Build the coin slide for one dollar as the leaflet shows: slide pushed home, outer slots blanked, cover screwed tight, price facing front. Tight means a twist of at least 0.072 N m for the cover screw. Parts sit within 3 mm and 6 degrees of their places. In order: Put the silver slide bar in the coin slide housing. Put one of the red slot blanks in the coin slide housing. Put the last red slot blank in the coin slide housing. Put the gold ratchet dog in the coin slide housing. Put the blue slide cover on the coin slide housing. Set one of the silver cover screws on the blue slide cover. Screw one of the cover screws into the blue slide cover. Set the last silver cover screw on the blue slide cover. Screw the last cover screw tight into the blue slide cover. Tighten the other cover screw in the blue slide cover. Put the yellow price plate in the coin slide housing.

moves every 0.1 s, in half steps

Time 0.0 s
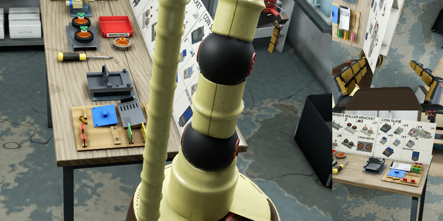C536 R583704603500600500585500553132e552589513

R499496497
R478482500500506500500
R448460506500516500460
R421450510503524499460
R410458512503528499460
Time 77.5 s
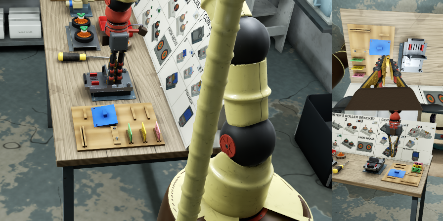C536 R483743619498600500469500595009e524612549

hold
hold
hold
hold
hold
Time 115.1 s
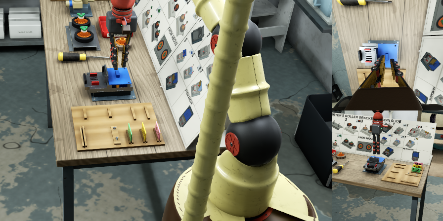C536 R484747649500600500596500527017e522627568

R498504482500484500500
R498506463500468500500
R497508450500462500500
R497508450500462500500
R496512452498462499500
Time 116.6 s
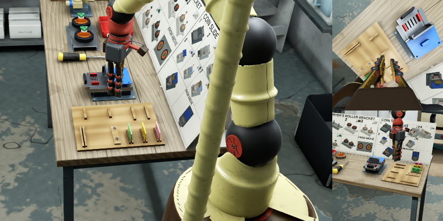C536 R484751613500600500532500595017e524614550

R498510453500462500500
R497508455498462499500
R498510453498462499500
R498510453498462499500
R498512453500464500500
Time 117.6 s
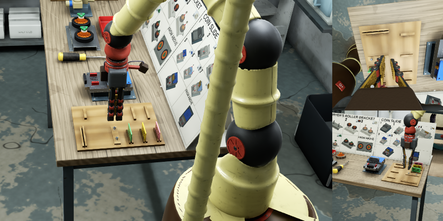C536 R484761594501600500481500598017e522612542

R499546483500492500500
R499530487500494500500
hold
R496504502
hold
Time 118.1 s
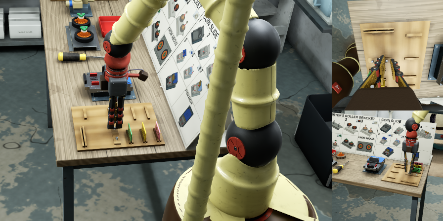C536 R484765592500600500477500597017e520615543

hold
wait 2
R496506499500500500497
R496510499
R497514501
R497514501
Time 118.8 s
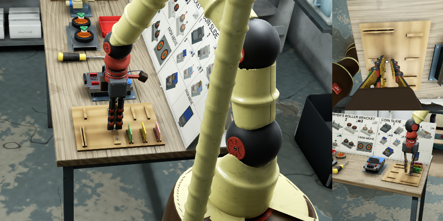C536 R484767591500600500477500597017e520615544

R498512499
R498512499
hold
hold
hold
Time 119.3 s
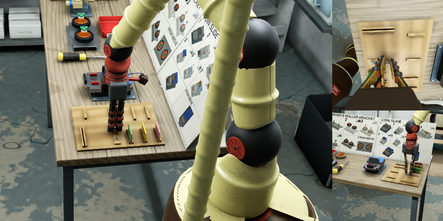C536 R484768591500600500477500597014e519616544

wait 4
R496504499498500499493
hold
R497504501500500500500
hold
hold
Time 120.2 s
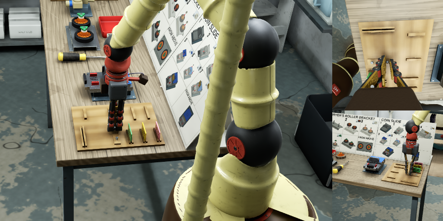C536 R484768591500600500477500597007e520616544

hold
hold
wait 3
R496500502
R496498502
R496496502
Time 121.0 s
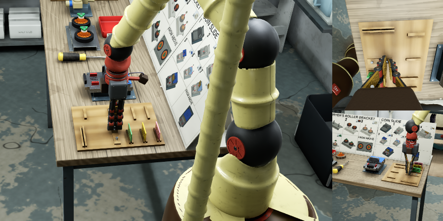C536 R484768591500600500477500597005e520616544

R497496501
R497496501
R496496499
R496498499
R497498501
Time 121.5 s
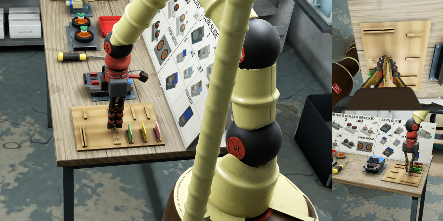C536 R484766591500600500477500597005e520615543

hold
hold
hold
R497466512500486500500
R497432522500470500500
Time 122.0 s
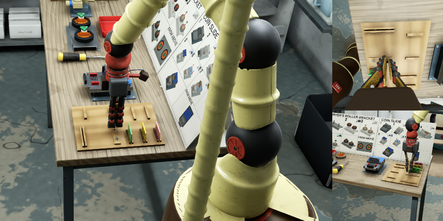C536 R485764592500600500474500597005e521614542

R498428532500464500500
R501456534499464497500
R502480540499464497500
R503492543498462499500
R504496541500464500500
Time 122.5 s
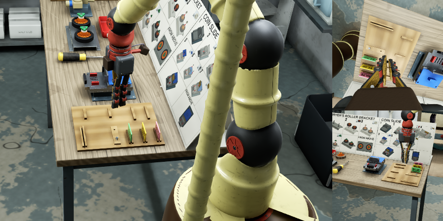C536 R486752601500600500444500583005e525610542

R505496539500464500500
R503496538501464498500
R502496540501464498500
R503494543500464500500
R503496543500464500500
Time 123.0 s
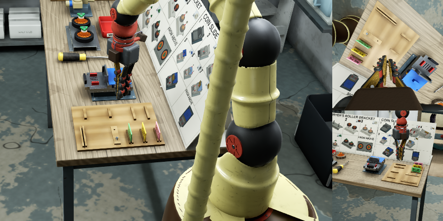C536 R487749611500600500421500561005e526612547

R504498541500464500500
R504498541501464498500
R501496542503464499500
R502496540500464500500
R503496538500464500500
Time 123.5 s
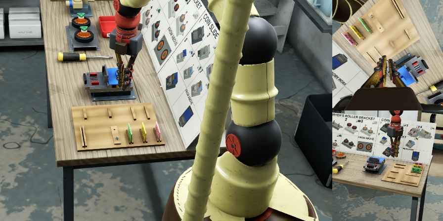C536 R489748621500600500405500532005e527614552

R505498539500464500500
R503496538501464498500
R505496539501464498500
R503498538500464500500
R503500538500466500500
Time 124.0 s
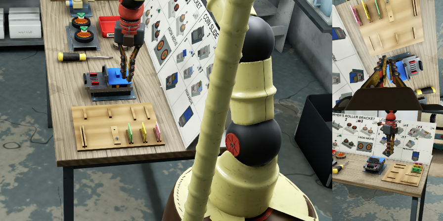C536 R491746631500600500400500500005e527617557

R501510534500474500500
R499520533500480500500
R499526531500482500500
R498528528503484499500
R497524519503490499500
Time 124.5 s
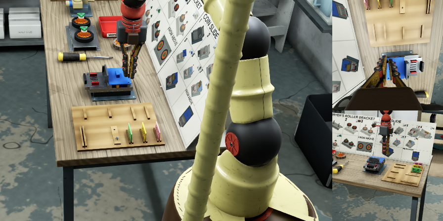C536 R492750639500600500402500480005e526622563

R498520511500494500500
R497516505
R499516502
R497512501
hold
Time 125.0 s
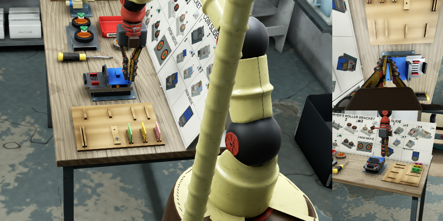C536 R492753640500600500403500478005e526624565

hold
hold
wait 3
R497504501500528500500
R497504501500556500500
R496504502500568500500
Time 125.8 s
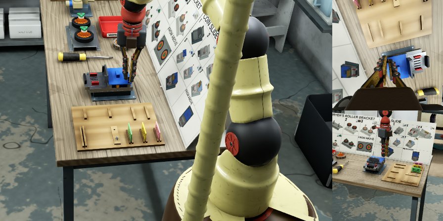C536 R492754640500600500400500503005e526624565

R496504502500568500500
R494504501500570500500
R496504499498570499500
R497504501498570499500
R497504501501568498500
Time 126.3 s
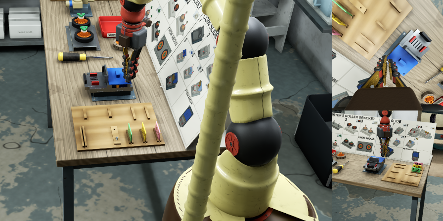C536 R492754641500600500420500561005e526624565

R497504501501568498500
R497504501500570500500
R496504502500570500500
R496502502500570500500
R496502499500570500500
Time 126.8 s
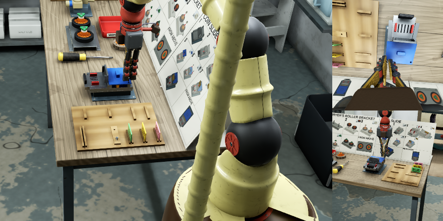C536 R492754641500600500471500596005e526624565

R497504501500570500500
R497504501498568499500
R497504501498568499500
R497504501500570500500
R496504499500570500500
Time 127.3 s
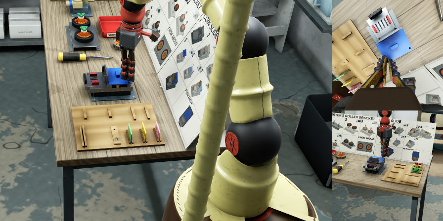C536 R492754641500600500532500595005e526624565

R496502499500570500500
R497502501500564500500
R497504501500542500500
hold
hold
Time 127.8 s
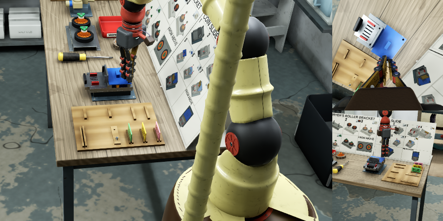C536 R492754641500600500565500576005e526624565

hold
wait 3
R498496503
R498488503
R498484503
R496486502
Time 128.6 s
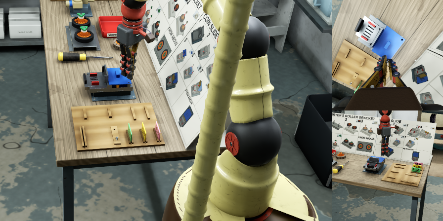C536 R492751641500600500565500576005e526623564

R498488503
R498490503
R498496503
hold
hold
hold
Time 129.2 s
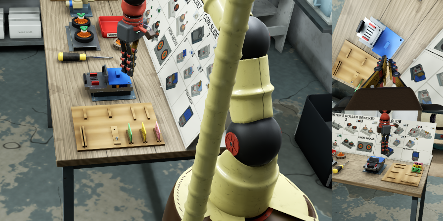C536 R492748642500600500565500576005e527622563

hold
R497510501
R499518502
R499522502
R499520502
R499518502
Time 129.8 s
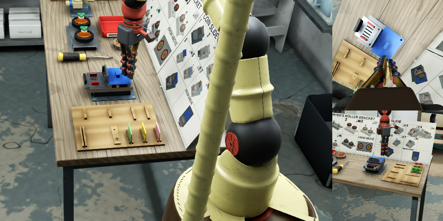C536 R493751642500600499564500576005e527624565

R499518502
R497516501
R497512501
R497510501
R497508501
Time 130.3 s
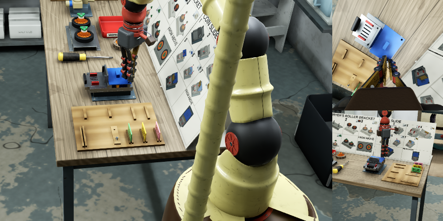C536 R493754642500600500564500576005e526625565

hold
hold
R496504499
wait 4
R497506501
hold
hold
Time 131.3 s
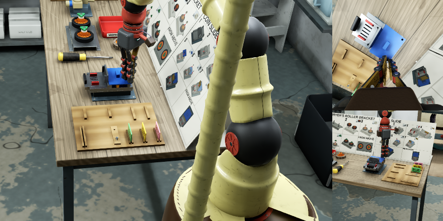C536 R493755641500600500564500576005e526625566

hold
R497502501
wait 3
R497506501
hold
R497506501
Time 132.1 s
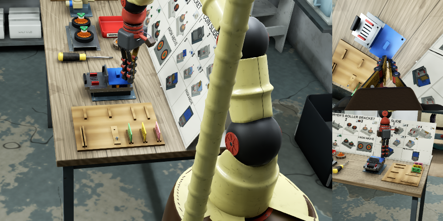C536 R493755641500600500564500576005e526625566

R496506502
R497508501
hold
hold
hold
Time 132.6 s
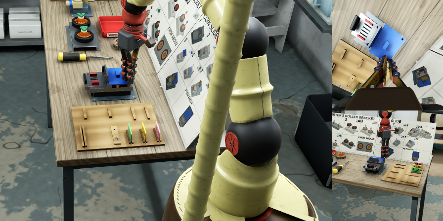C536 R493756641500600500564500576005e526625566

R496504502
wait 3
R497504501
hold
hold
R497506501
hold
hold
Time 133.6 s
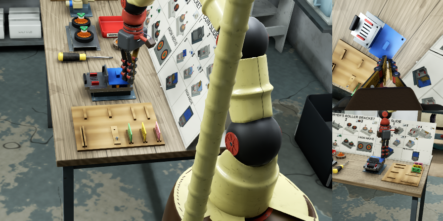C536 R493756641500600500564500576005e526626566

R497504501
hold
hold
hold
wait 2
R497506501
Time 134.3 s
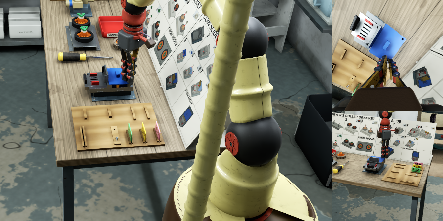C536 R493756641500600500564500576005e526626566

hold
R497508501
hold
hold
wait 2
R498508503
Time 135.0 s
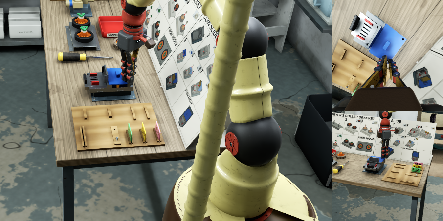C536 R493757641500600500564500576005e526626566

hold
hold
hold
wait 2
R497508501501518498500
R497508501501534498500
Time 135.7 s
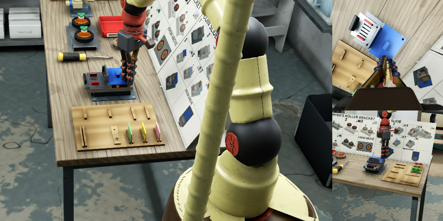C536 R493757641500600500568500574005e526626566

R497508501500540500500
R497508501500540500500
R497508501500540500500
R497508501500542500500
R497508501500542500500
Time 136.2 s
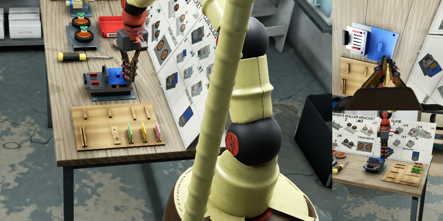C536 R493757641500600500589501545005e526626566

R497508501500540500500
R497508501501540498500
R497508501501542498500
R497508501498542499500
R497508501500540500500
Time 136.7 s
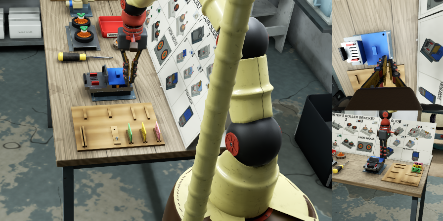C536 R493757641500600500599500511005e526626566

R497508501500540500500
R497508501500542500500
R497508501500542500500
R497508501500540500500
R497508501500540500500
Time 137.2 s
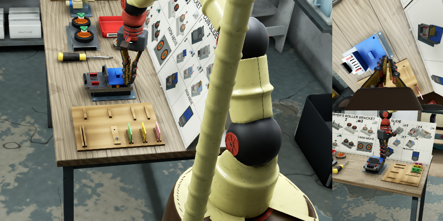C536 R493757641499600500597501475005e526626566

R497508501498542499500
R497508501500542500500
R497508501500540500500
R497508501501540498500
R497508501499538497500
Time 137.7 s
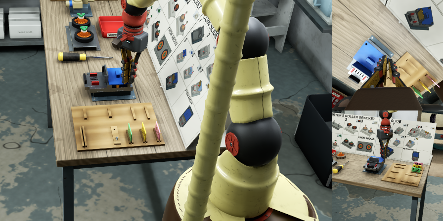C536 R493757641499600500582501443004e526626566

R497508501500526500500
hold
hold
R497508501498516499500
R497508501498532499500
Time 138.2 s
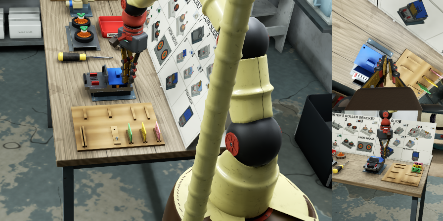C536 R493757640499600500573501431004e526626566

R496508499500540500500
R497508501501542498500
R497508501501542498500
R497508501500540500500
R497508501500540500500
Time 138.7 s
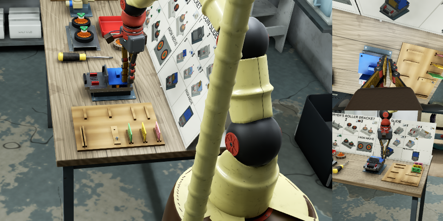C536 R493757640500600501544501410004e526626566

R497508501498540499500
R497508501498542499500
R497508501500542500500
R497508501500542500500
R497508501500540500500
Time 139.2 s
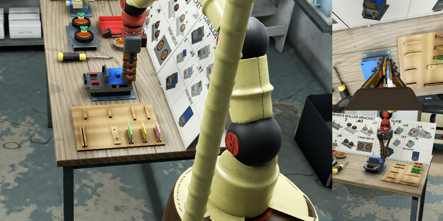C536 R493757640499600500509501400004e526626566

R497508498500540500500
R497508498501540498500
R497508498498542499500
R496508499498542499500
R496508499498542499500
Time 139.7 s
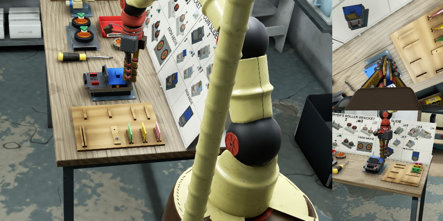C536 R493757640500600501473501404004e526626565

R496508499500540500500
R497508498500540500500
R498508499500540500500
R497508501498542499500
R497508501498540499500
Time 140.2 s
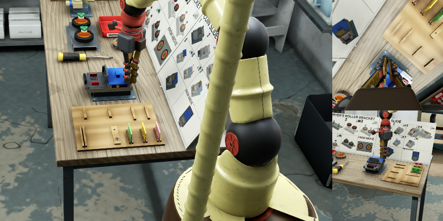C536 R493757640500600501441501419004e526626565

R496508499498526499500
hold
hold
R498508499500500500512
hold
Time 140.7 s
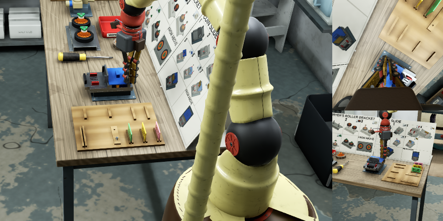C536 R493757640500600501433501426004e526626566

R497506501
hold
hold
hold
hold
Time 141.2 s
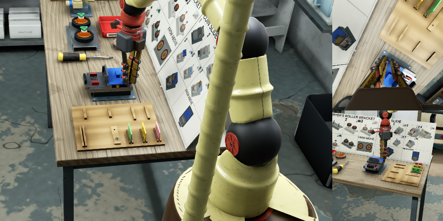C536 R493757640500600501433500426017e526626566

hold
hold
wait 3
R496504499
R496502499
R496500499
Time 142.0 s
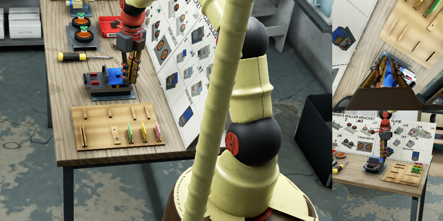C536 R492757640500600500433500426017e526626566

R497498501
hold
R499498502
hold
hold
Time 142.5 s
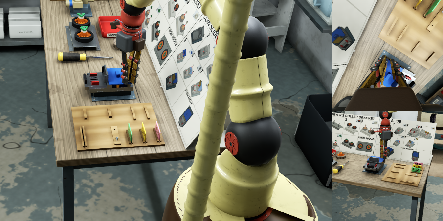C536 R492757640500600500433500426017e526625565

R499496502501500498518
R499494502
R499492502
hold
hold
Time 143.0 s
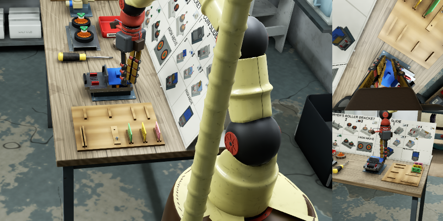C536 R492757639500600500433500426028e526625565

hold
R501490506
hold
hold
hold
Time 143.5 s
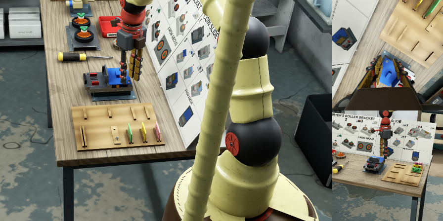C536 R493755640500600501433501426036e526625565

hold
hold
R497504501500484500480
R497506501500468500500
R497508501498462499500
